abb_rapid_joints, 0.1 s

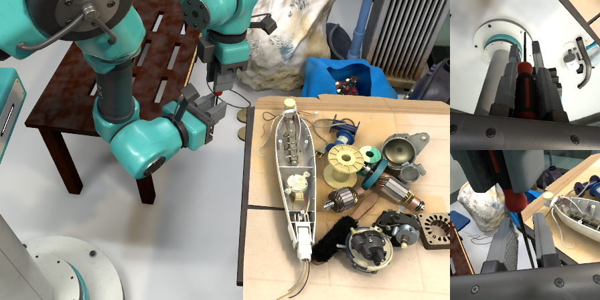R joints -28 70 122 -13 -80 165, 570 141 161, 70 70 -12, 70 -71 -4, 21. L joints -12 43 109 -23 41 -124, 581 148 228, -12 -6 -99, 40 -91 1, 21. Camera 579 -504 807, 1 64 -77, 100 -2 0
T_ROB_R: MoveAbsJ [-27.5,69.9,121.6,-13.2,-80.2,164.6], vmax, fine, tool0;
T_ROB_R: g_MoveTo 21.3;
T_ROB_L: MoveAbsJ [-12.4,42.8,109.0,-22.5,41.0,-123.9], vmax, fine, tool0;
T_ROB_L: g_MoveTo 21.1;

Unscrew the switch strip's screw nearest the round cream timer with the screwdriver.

T_ROB_R: MoveAbsJ [-27.2,69.7,122.4,-13.4,-80.8,164.5], vmax, fine, tool0;
T_ROB_R: g_MoveTo 24.7;
T_ROB_L: g_MoveTo 0.2;
